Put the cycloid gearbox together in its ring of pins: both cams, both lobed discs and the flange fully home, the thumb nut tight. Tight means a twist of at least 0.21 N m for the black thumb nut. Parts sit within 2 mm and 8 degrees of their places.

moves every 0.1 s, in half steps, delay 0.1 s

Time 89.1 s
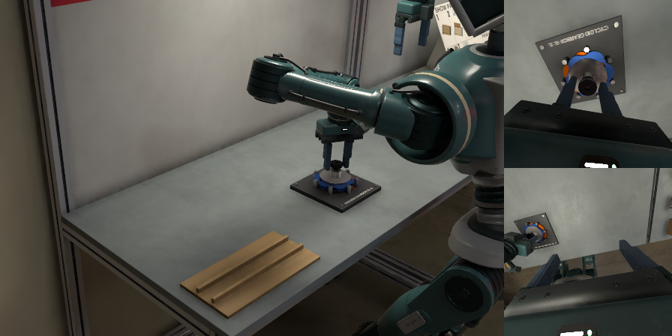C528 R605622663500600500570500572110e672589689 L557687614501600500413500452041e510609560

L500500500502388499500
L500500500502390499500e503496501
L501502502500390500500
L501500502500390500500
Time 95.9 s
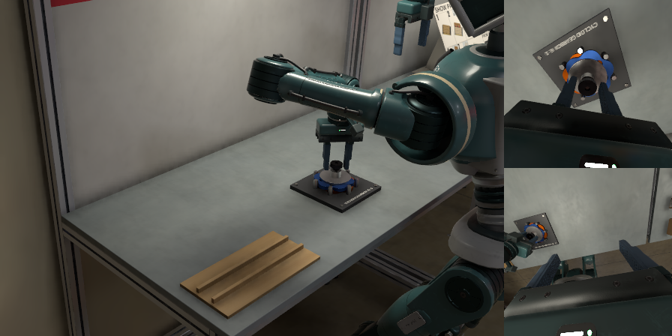C528 R605622663500600500570500572110e672589689 L557687614501600500405501470041e510609560

L500500500500390500500
L500500500500390500500
L500500500500388500500
L500500500500388500500e501498502
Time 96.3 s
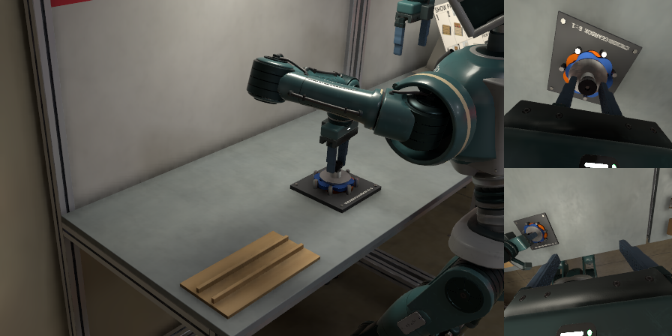C528 R605622663500600500570500572110e672589689 L557687614501600500456501410041e510609560

L501500502500390500500
L501500502502390499500
L500500500502388499500e499500498
L499500498500388500500
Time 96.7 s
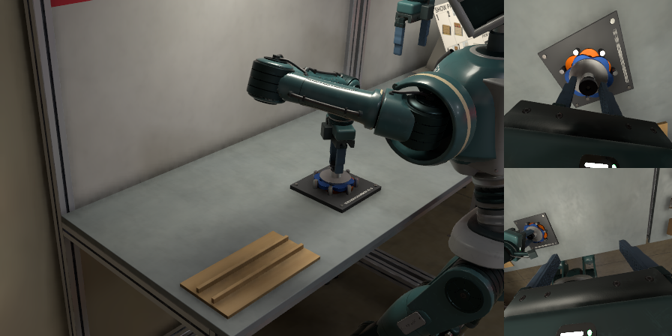C528 R605622663500600500570500572110e672589689 L557687615500600501534501406041e510609560

L500500500500390500500
L500500500500390500500e502498503
L500500500501388497500
L500500500502388499500
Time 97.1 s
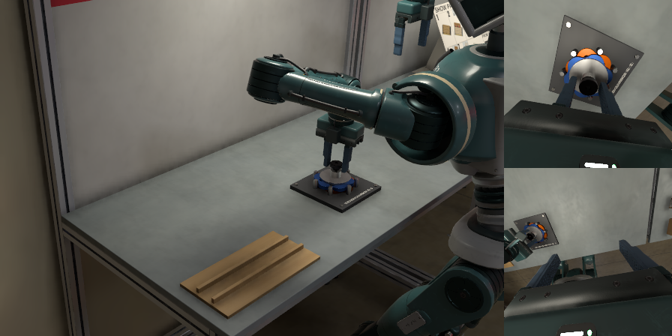C528 R605622663500600500570500572110e672589689 L557687614500600501591501459041e510609560

L500500500500388500500e497500499
L500500500500388500500
L500500500502388499500e499500498
L500502500502390499500
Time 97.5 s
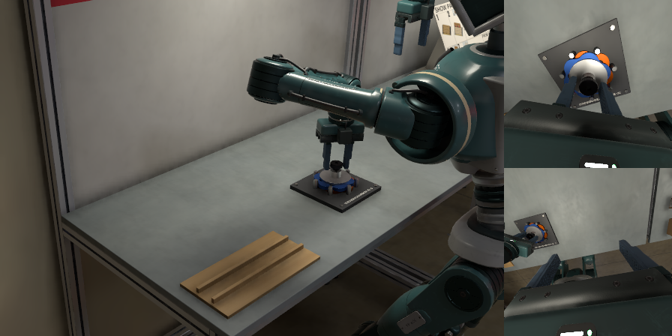C528 R605622663500600500570500572110e672588689 L557687615499600501593500538041e510610560

L499500498499390498500e499502498
L500500500499388498500
L500500500500388500500e502496503
L500500500500396500500
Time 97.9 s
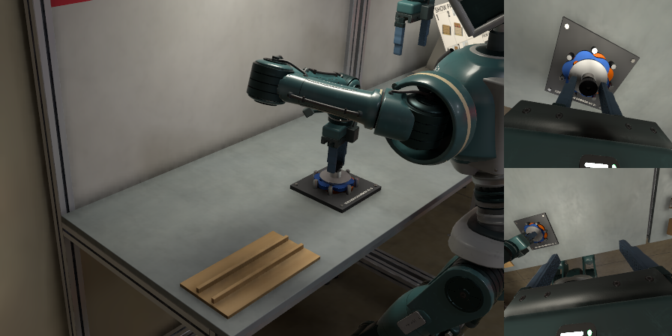C528 R605622663500600500570500572110e672589689 L557688614499600500537501593041e510610560

L500500500502434499500
L500500500502474499500
hold
L500500500500500500460
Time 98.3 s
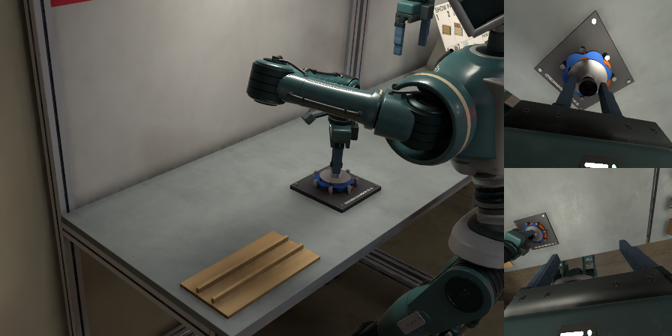C528 R605622663500600500570500572110e672589689 L557687614500600500508500600041e510610560

hold
hold
hold
L500500500498508501500
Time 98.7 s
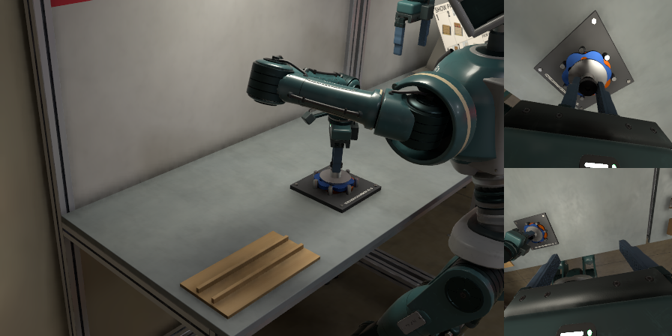C528 R605622663500600500570500572110e672589689 L557687615500600500508500600031e510610560

L500500500498546501500
L500500500500586500500
L500500500500606500500e499496498
L499500498498610501500
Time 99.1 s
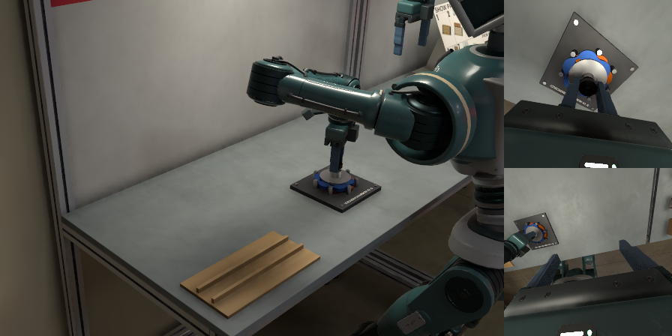C528 R605622663500600500570500572110e672588689 L557687615500600500556500583031e510610560

L499500498499612503500
L499500498499612503500e499496498
L499500498498612501500
L499500498498612501500
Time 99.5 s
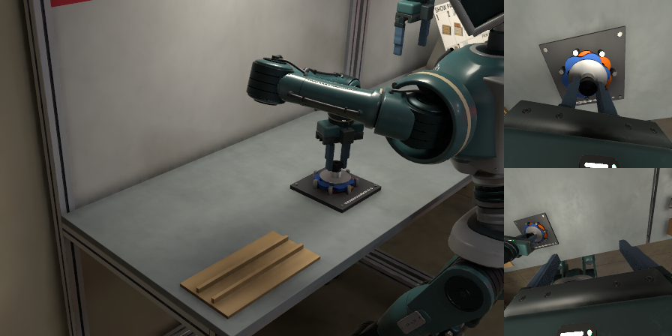C528 R605622663500600500570500572110e672588689 L558687615500600501598500517031e509610560

L499500498499612503500e500496500
L499500498499612503500
L499500498499610503500
L499500498499610503500e500496500
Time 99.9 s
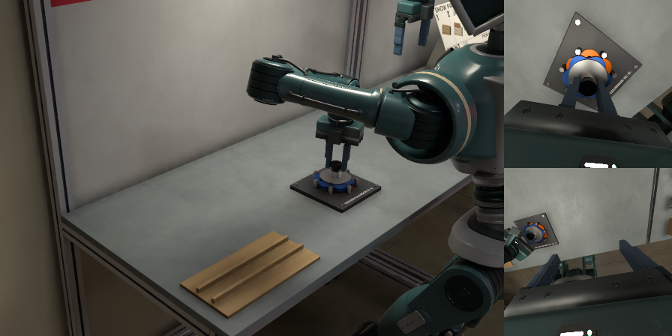C528 R605622663500600500570500572110e672588689 L558688615501600501581500441030e509610560

L499500498499612503500
L497500499499612503500e500494500
L497500499499612503500
L497500499501612502500e504494502
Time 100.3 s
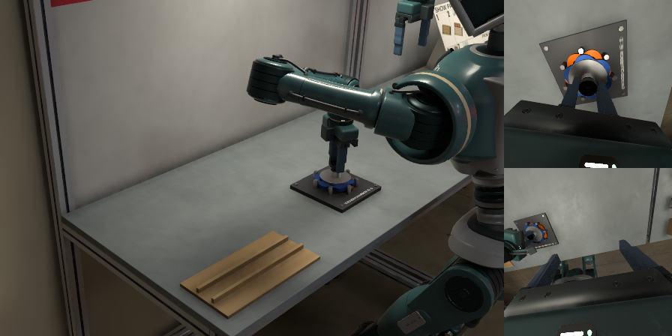C528 R605622663500600500570500572110e672589689 L558688615501600500513500401031e510609560

L497500499501612502500
L497500499501610502500
L497500499501610502500e501496502
L497500499501612502500
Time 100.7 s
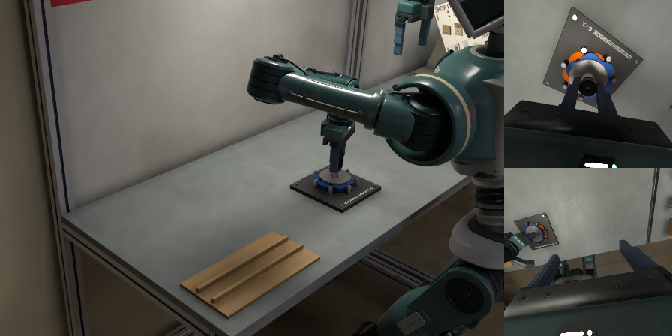C528 R605622663500600500570500572110e672589688 L558688614501600500438501422030e510609560

L497500499501612502500
L498500501501610502500
L498500501501612502500e501496502
L498500501501612502500
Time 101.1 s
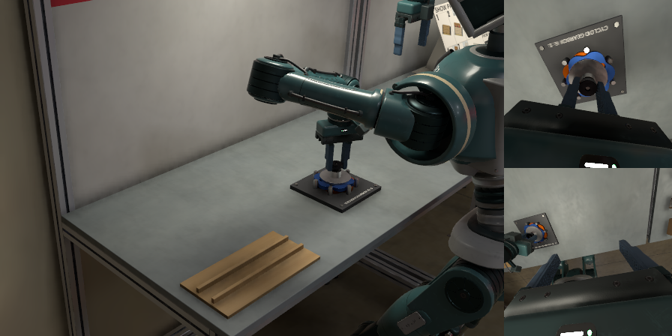C528 R605622663500600500570500572110e672589689 L558688614501600500400501491031e510609560

L498500501501612502500
L498500501501604502500e501496502
L500500500501566502500
L500500500501526502500
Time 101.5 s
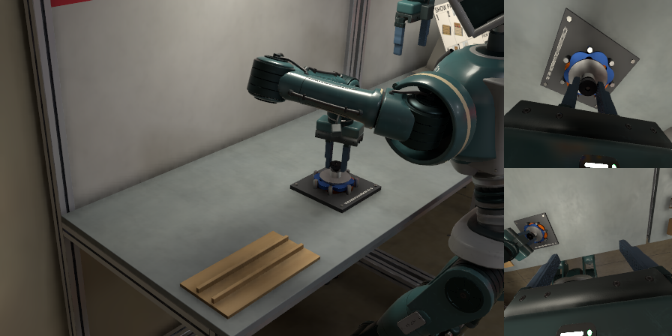C528 R605622663500600500570500572110e672589689 L557688614501600500417501555030e510608560

hold
hold
L500500500500500500511
hold
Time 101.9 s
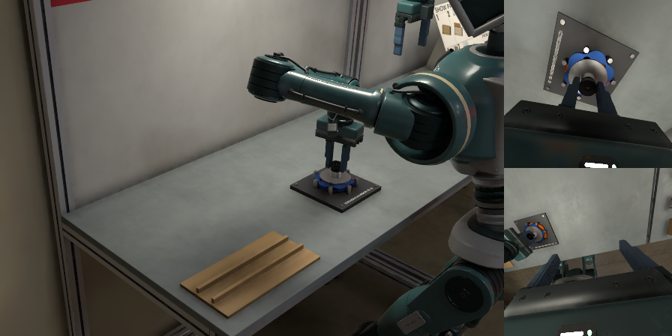C528 R605622663500600500570500572110e672589689 L558688614501600500418501557036e510608560

hold
hold
L500500500501492502500
L500500500500454500500
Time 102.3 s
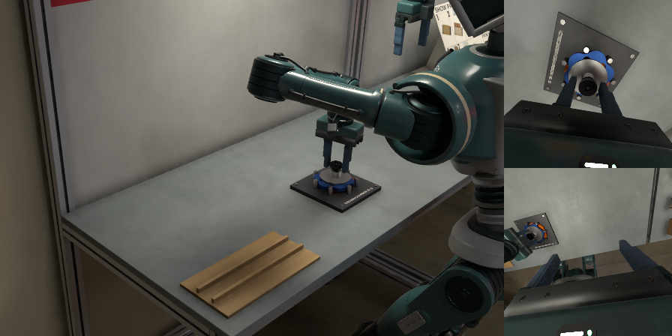C528 R605622663500600500570500572110e672589689 L557688614500600500417500556041e510608560

L500500500500414500500
L498500501500394500500e500498500
L500500500500390500500
L500500500500388500500
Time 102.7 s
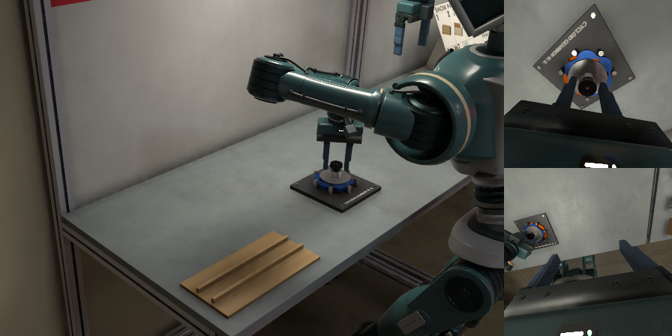C528 R605622663500600500570500572110e672588689 L557688614500600500401500490041e510609560

L500500500500388500500e499500498
L500500500502390499500
L501500502502390499500
L500500500500388500500e500498500
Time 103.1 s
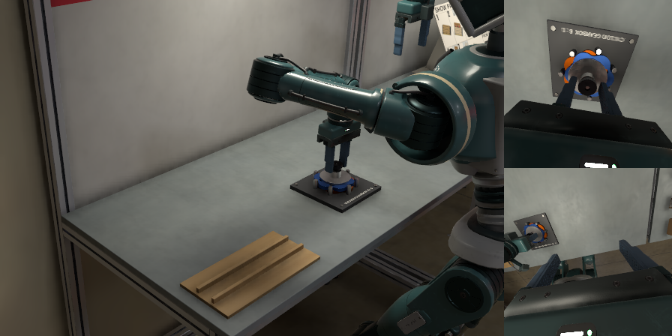C528 R605622663500600500570500572110e672589689 L557688614501600501438501421041e510609560

L500500500500388500500
L500500500500388500500
L500500500500390500500e501498502
L500500500502390499500
